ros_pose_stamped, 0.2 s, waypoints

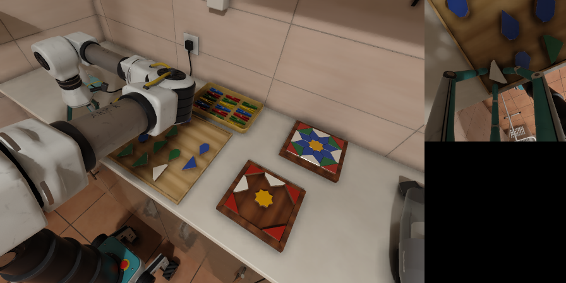R 360 176 29, 0 0 -100, -84 -55 0, 43, tips 0 -28 199, 24 14 199, -24 14 200. Base. Camera 144 -430 598, 56 31 -76, 54 -84 5
pose: {position: {x: 0.3600, y: 0.1755, z: 0.0288}, orientation: {x: 0.880, y: -0.475, z: 0.001, w: 0.002}}
gripper: {position: 0.0428}
thumb: {thumb_x: 0.0000, thumb_y: -0.0280, thumb_z: 0.1995}
index: {index_x: 0.0240, index_y: 0.0140, index_z: 0.1993}
middle: {middle_x: -0.0240, middle_y: 0.0137, middle_z: 0.1996}
base: {forward: 0.0000, left: 0.0000, turn_left: 0.000}

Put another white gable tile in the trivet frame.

pose: {position: {x: 0.3603, y: 0.1753, z: 0.0201}, orientation: {x: 0.880, y: -0.476, z: 0.001, w: 0.001}}
gripper: {position: 0.0336}
thumb: {thumb_x: 0.0000, thumb_y: -0.0235, thumb_z: 0.1995}
index: {index_x: 0.0202, index_y: 0.0121, index_z: 0.1993}
middle: {middle_x: -0.0194, middle_y: 0.0118, middle_z: 0.1996}
